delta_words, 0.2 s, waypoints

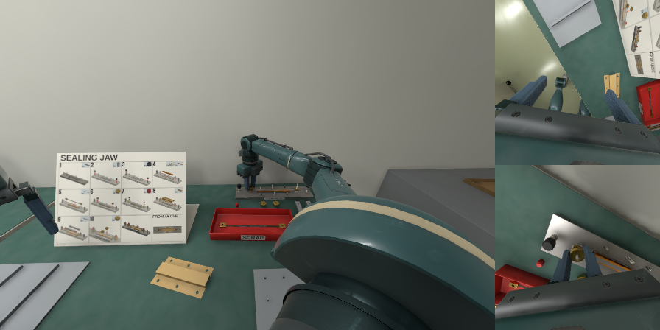R 12 436 621, 1 100 -1, 76 0 66, 25. L -378 226 156, 0 100 0, 63 0 78, 110. Base. Head -51 28. Camera 1314, 0 47 88, 100 0 0

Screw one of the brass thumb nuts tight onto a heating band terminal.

R tipaway 1 cw 29 close 6 L right 0 B500500500
